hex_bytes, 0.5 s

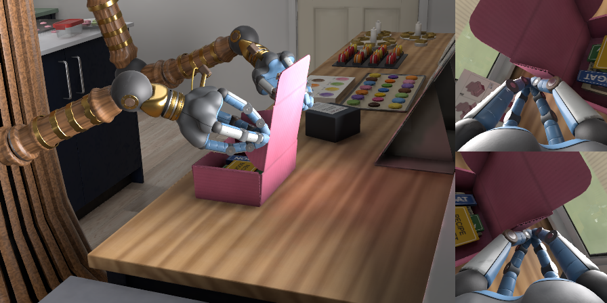R 46 437 1300, 89 42 15, 17 0 -99, 0, tips 0 -7 179, 9 1 180, -1 9 181, -10 1 179. L 164 439 1551, 48 42 -77, -85 0 -53, 2, tips 0 10 179, 7 -1 180, 0 -12 182, -7 -1 180. Base. Camera 1411, -2 34 94, 100 5 0

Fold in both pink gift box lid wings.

8338148B08137FD7FAFFF8008008008008008008008008008008008008367E48A07F47F7800FFC800800800800800800800800800800800800800800800
